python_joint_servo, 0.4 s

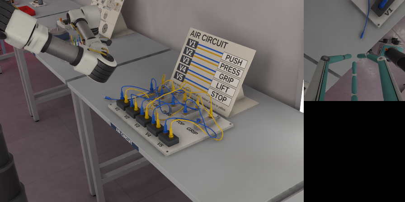R joints 40 37 -46 111 58 -102 -105, 543 -167 116, 5 13 -99, -93 38 0, 22, tips 0 -18 199, 15 9 199, -15 9 199. Torso joints 519. Base. Camera -893 -1239 902, 77 42 -48, 44 -89 -7
arm.servo_j([0.692, 0.647, -0.795, 1.939, 1.006, -1.772, -1.829])
arm.gripper.move(0.022)
arm.move_thumb(0.000, -0.018, 0.199)
arm.move_index(0.015, 0.009, 0.199)
arm.move_middle(-0.015, 0.009, 0.199)
torso.move(0.519)
base.move(0.000, 0.000, 0.000)

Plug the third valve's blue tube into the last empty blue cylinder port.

arm.servo_j([0.619, 0.799, -0.730, 1.998, 1.089, -1.727, -2.058])
arm.move_index(0.014, 0.009, 0.199)
